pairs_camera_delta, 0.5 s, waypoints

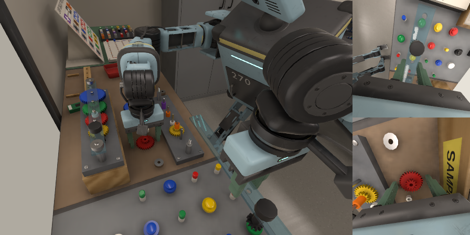R -100 74 581, -5 75 66, -92 22 -31, 73. L 118 115 310, -5 75 66, -93 21 -31, 29. Base. Camera 458, 5 -75 -66

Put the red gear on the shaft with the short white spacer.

R: position x=+0 y=-3 z=-2 grip=-27 | L: position x=+0 y=+0 z=+0 grip=-11
